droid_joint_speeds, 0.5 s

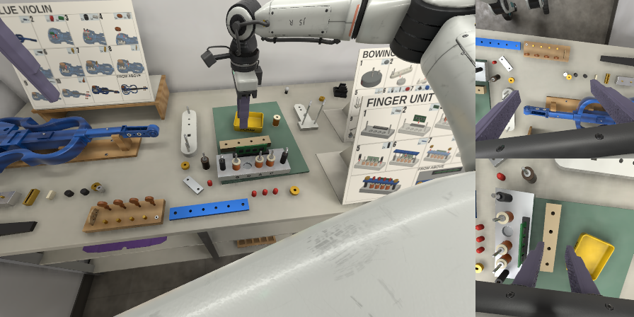R joints 102 33 -107 79 -78 82 -33, 545 -207 126, 0 0 -100, 97 -25 0, 39. L joints 112 37 -81 81 -75 115 -131, 483 219 346, 0 0 -100, 0 100 0, 128. Torso joints 399. Base. Head -22 53. Camera 139 -28 510, 56 -22 -80, -37 -93 0

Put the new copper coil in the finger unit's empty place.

[-0.13, 0.20, -0.06, -0.48, -0.01, -0.05, -0.66, 0.62, 0.00, 0.00, 0.00, 0.00, 0.00, 0.00, 0.00, 0.00, 0.000, 0.000, 0.000, 0.000, 0.00, 0.00]
